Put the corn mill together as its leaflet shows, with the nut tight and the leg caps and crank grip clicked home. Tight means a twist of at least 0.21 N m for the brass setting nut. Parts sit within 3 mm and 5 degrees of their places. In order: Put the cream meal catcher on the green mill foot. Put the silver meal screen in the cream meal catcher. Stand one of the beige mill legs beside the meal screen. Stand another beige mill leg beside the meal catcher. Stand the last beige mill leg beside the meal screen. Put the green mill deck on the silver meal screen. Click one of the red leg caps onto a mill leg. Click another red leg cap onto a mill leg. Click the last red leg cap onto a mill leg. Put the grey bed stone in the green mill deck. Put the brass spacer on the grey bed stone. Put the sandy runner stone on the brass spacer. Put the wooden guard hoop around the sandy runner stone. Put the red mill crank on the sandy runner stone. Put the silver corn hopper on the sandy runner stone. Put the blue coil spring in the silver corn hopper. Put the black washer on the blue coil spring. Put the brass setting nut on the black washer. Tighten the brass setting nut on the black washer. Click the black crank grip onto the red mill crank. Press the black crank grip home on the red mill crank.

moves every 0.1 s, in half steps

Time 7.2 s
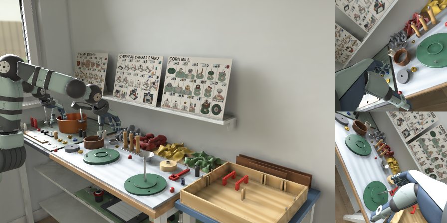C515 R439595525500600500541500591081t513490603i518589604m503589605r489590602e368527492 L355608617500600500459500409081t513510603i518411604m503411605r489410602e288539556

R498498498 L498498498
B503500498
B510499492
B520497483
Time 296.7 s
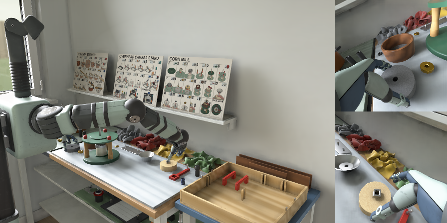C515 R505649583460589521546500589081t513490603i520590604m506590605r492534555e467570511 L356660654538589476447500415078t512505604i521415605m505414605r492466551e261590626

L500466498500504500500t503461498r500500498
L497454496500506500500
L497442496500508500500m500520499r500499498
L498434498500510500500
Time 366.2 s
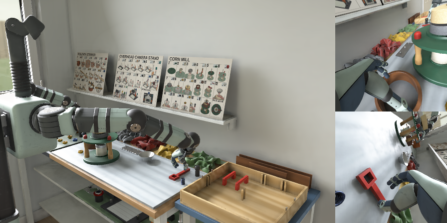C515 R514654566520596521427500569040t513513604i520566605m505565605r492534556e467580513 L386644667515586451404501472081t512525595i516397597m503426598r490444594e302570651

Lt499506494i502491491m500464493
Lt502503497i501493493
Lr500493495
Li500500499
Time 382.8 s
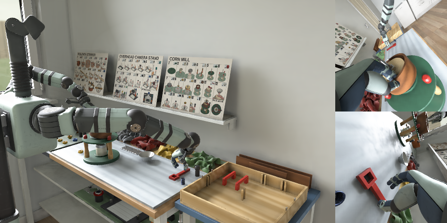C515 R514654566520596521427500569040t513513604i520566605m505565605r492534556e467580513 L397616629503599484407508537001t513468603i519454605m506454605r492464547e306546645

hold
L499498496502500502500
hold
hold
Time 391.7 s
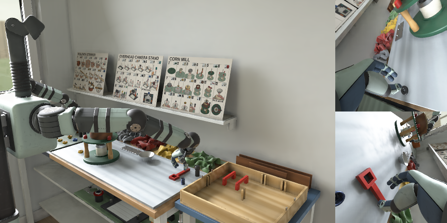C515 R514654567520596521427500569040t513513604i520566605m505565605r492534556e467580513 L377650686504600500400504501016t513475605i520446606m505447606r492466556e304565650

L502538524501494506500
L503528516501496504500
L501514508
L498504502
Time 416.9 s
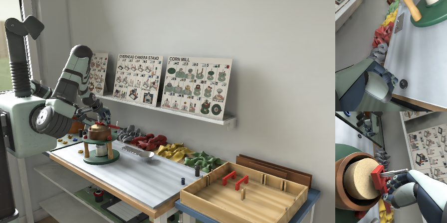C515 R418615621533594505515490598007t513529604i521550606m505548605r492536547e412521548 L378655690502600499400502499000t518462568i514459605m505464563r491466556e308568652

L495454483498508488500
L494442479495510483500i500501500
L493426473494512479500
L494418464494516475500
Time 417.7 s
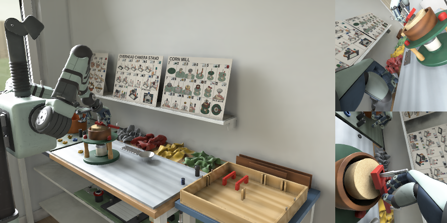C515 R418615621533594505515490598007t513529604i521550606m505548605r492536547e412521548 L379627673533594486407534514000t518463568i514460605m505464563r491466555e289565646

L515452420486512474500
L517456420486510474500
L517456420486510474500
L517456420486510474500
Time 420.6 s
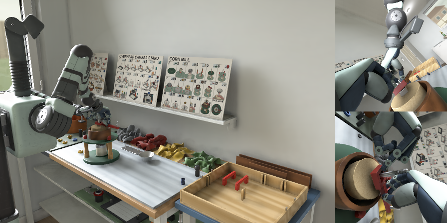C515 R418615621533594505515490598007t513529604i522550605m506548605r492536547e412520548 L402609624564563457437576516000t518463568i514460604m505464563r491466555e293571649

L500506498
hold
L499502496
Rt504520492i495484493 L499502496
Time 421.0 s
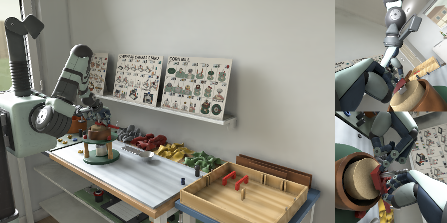C515 R418615621533594505515490598007t513529604i522550605m506548605r492536547e412520548 L402610624565563457437576516000t518463568i514460605m505464563r491466555e293572649

L499504496
L499504496
L499504496i500499500
hold
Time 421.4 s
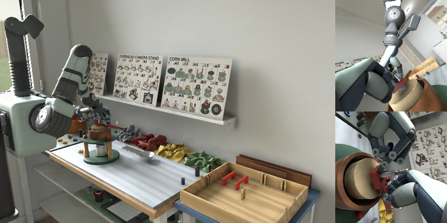C515 R418615621533594505514490598008t513529604i518550605m505548605r492536547e412520548 L402611624565563457437576516000t518463568i514460605m505464563r491466555e294572649

L499502496
L499502496
L499502496
Rt502521492
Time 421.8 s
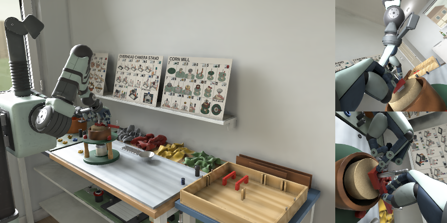C515 R418615621533594505514490598008t513529604i518550605m505548605r492536547e412520548 L402612624565563457437576516000t518463568i515461604m505464563r491466555e294572649

L500502498
L500502498
L499504496i499497501
hold
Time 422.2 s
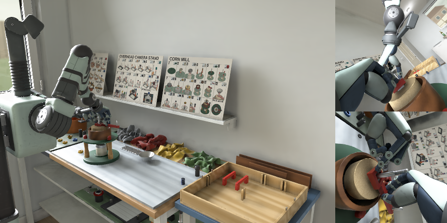C515 R418615621533594505515490598008t513529604i518550605m505548605r492536547e412520548 L402613624565563457437576516000t518463568i515461604m505464563r491466555e294572649

L499504496
hold
L500504498
Rt501521491m499493497
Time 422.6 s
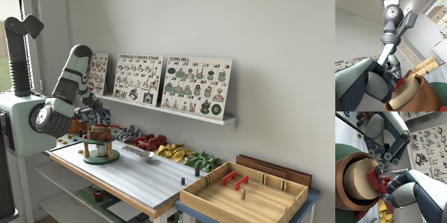C515 R418615621533594505515490598008t513529604i518550605m505548605r492536547e412520548 L402613624565563457437576516000t518463568i514458605m505464563r491466555e294573649

L499504496i500501500
hold
L499502496i500502499
hold
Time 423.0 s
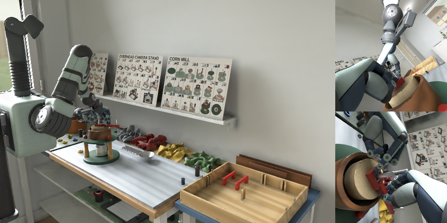C515 R418614621533594505514490598008t512529604i517550605m504548605r492536547e412520548 L402614624565563457437576516000t518463568i514458605m505464563r491466555e294573649

hold
Rt501520492 Li501505498
Rt500510497i500493497m500497499 Li501504499
Rt500500499i500501500m500501500
Rt500499500 Li501504499
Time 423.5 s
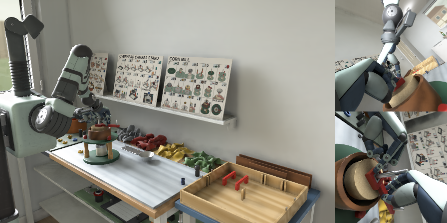C515 R418614621533594505514490598009t512527604i518551605m504548605r492536547e412520548 L402614624565563457437576516000t518463568i515459605m505464563r491466555e294573649

Li500503499
Rt500499500i500501500m500502500
Ri500501500m500502500
Rt500495500i499505500m500506500r500500501
Rt500492500i501509500m500510501r500499504
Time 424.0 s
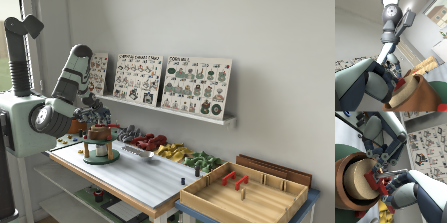C515 R418614621533594505515490598014t512525604i517553605m504551605r492536547e412520548 L402614624564563457437576516000t518463568i514460605m505464563r491466555e294573649

Rt500492500i502509500m500510500
Ri502505500m501507500r500499505
Ri502502500r500499504
Rr500499504
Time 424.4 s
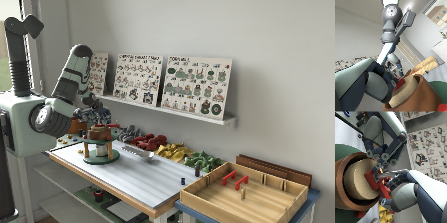C515 R418614621533594505515490598031t512518604i519561605m505561605r492534553e412520548 L402614624565563457437576516000t518463568i514460605m505464563r491466555e294573649

hold
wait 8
L500502498i500501500
hold
hold
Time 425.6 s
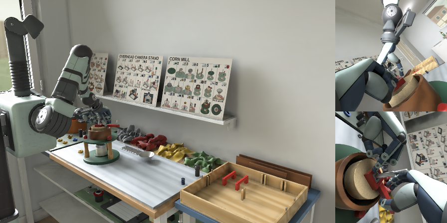C515 R418614621533594505515490598032t512517604i520561605m505561605r492534555e412520548 L402614624565563457437576516000t518463568i514460605m505464563r491466555e294573649

L502502498
hold
L500504498
hold
L500498498
L502498498
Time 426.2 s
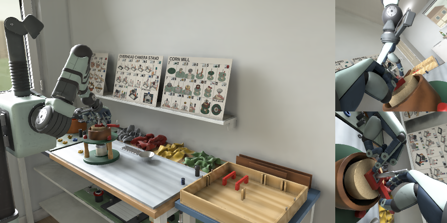C515 R418614621533594505515490598032t512517604i520561605m505561605r492534555e412520548 L402614624565563457437576516000t518463568i514460605m505464563r491466555e294573649

hold
hold
L499500496
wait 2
R502490498 L496494499i500500499
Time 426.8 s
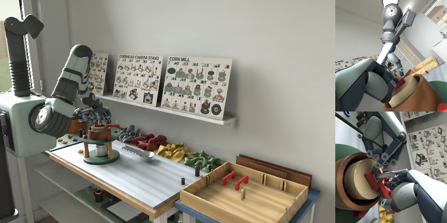C515 R418614621533594505515490598032t512517604i520561605m505561605r492534555e412520548 L402614624565563457437576516000t518463568i514460605m505464563r491466555e295573649

R504478497 L488484502
R512464496501502504500 L475476510
R521458492500504510500 L462474518
R531454491499506518500 L451480532i500499500
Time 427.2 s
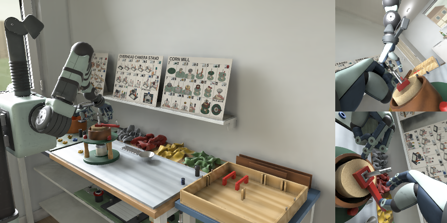C515 R421607621529596504517491598032t512517604i520561605m505561605r492534555e414518543 L396610628565563457437576516000t518463568i515462604m505464563r491466555e288572647

R543450491498508525500t500499500i500501500m500501500 L441486546
R559462490498512527500t500496500i500504500m500505500 L443496558503498504500
R573484488500516522500t500499500i500501500m500502500 L451506563506496509500i500499500
R583504484499518518500t501497500i500503500m500503500 L464516567509494519500
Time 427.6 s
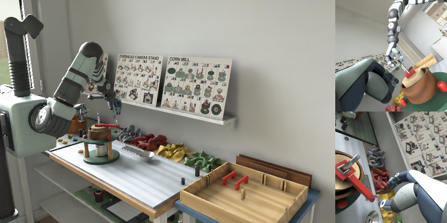C515 R433601619512599502527495596036t512515604i520564605m505564605r492534555e425518534 L385610640563567460433573516000t518463568i515463604m505464563r491466555e277574642

R587514484500518514500t501499500i500501500m500500501 L477524569512490526500
R587522484500518514500t500496500i500504500m500504500 L485530569515488530500i500499500
R582528482500518514500t500499500i500501500m500501500 L489532567515488530500
R574540484500518510500t500496500i500503500m500503500 L489534569515488532500
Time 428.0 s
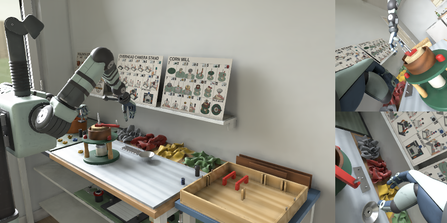C515 R451607616502600500540499592041t513513604i520566605m506567605r492534555e436523531 L381618656550582472419556516000t518463568i515463603m505464563r491466555e278571642

R563554486501516506500t500494500i500506500m500505500 L489538569515488532500
R547568488500512502500t500491500i500509500m500509500 L489536569517488530500i500499500
R537578488500510500500t500489500i500511500m500511500 L491536568517486532500
R530582487500508500500t500488500i500511500m500512500 L493538566515486532500
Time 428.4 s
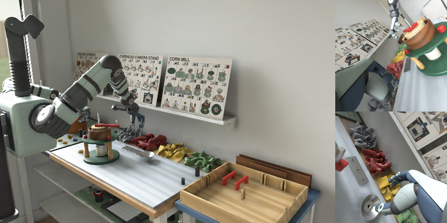C515 R460622614500600500548500588061t512503604i520577606m506576605r492534555e442530534 L379626671532593485407534513000t518463568i515463603m505464563r491466555e285565645

R530584487500508500500t500488500i500511500m500511500e534554521 L493542566515488530500
R530584487502508500500t500489499i500510499m500511500 L494552560515488528500
R529582489502508500500t500493499i500507499 L496560551512488526500
R527576490500506500500 L499570541508486523500e554512518
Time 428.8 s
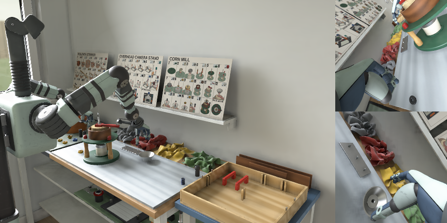C515 R466639612500600500552500585081t512490604i520588605m506589606r492534555e449541538 L377638684514599496401514507000t518463568i515463603m505464563r491466555e296562648

R523566490500506500500 L499576533507486519500e554524518
R517548493 L502574524505488517500e551526516
R511534494502504500500 L505562517504490513500
R507518495 L504546512504492510500
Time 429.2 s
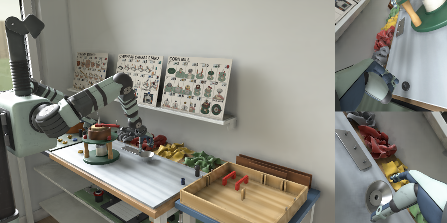C515 R470649611500600500555500584081t512490603i520587605m506589605r492534555e452549541 L377653690503600499400503499000t518463568i515463603m505464563r491466555e306566651

R501510494 L503534506503494508500
L500516502
L500504498
L500498498
hold
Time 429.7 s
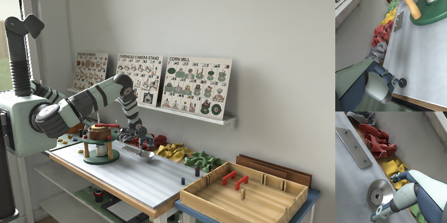C515 R470649611500600501555500583081t512490603i520587605m506589605r492534555e452550541 L378656690500600500400500497000t518463568i515463603m505464563r491466555e309568652

hold
hold
hold
L500496498
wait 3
Rt500498499i500504498m500501499
Rt500492497i499510495m499506497r500500507
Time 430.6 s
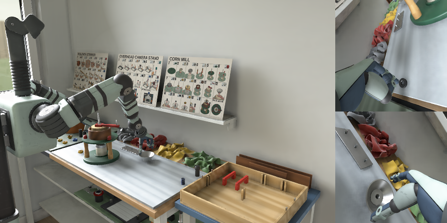C515 R470649611500600501555500583081t512489603i520588605m506590605r492534555e452550541 L378656691500600500400500497000t518463568i515463603m505464563r491466555e309568652

Rt499486492i498518490m499513493r498512530
Rt500482488i498519488m498515491r496548541
Rt500486489i499516487m498515489r495573526
Rt500492492i499508492m499511491r498561507
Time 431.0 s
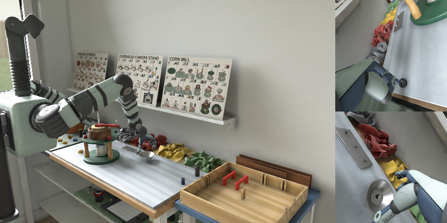C515 R470649611500600501555500583081t512471592i518607594m504606595r487587598e452550541 L378656691500600500400500497000t518464568i515463603m505464563r491466555e309568652

Ri500505494r502533493
Rr502515492
Rt501500500i500499500m500499501r502506497
R500500498t501501501i500498501m500499500
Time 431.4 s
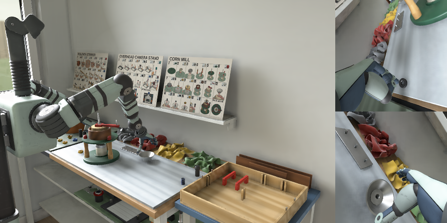C515 R470649611500600501555500583081t512469589i518609591m504610591r489609589e452550541 L378656691500600500400500497000t518464568i515463603m505464563r491466555e309568652

R500504498t501505504i500495503m500498501r500495504
R500506498t500501501i500499501m500498501r500498502
R502508498t500504504i500497503m500496504r500496503
R502510498i500497503m500493506r500495504
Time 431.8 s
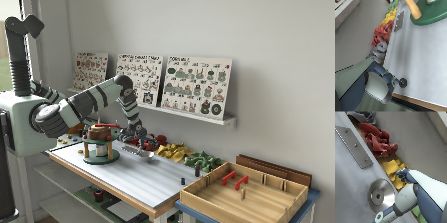C515 R470651611500600500555500583081t513473593i518606593m504607594r490606592e452551542 L378656691500600500400500497000t518464568i515463603m505464563r491466555e309568652

R502512498t500503503m500496504
R500512498500500500500t500503502i500495504m500495504r500495504
R500510498i500495504m500495504r500496502
R499510496t500503502i500495504m500494504r500496502
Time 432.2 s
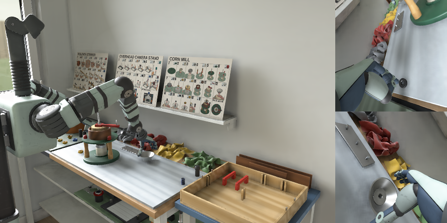C515 R470654612500600500555500583081t513476595i517600598m504601599r490599597e452553543 L378656691500600500400500497000t518464568i515463603m505464563r491466555e309568652

R499510496t500503502i500496503
R499510496t500503502
R500510498t500503502i500498501m500499501r500499501
R502508498t500504502m500499500
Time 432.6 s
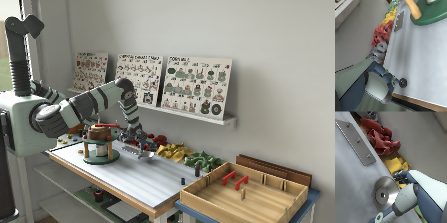C515 R470656611500600500555500583081t513480598i517597600m504597601r490597598e452554543 L378656691500600500400500497000t518464568i515463603m505464563r491466555e309568652

R501506496t500505502i500495502m500497501
Rt500499500i500499500m500499500
Rt500500501
Rt500499500i500502499m500501500
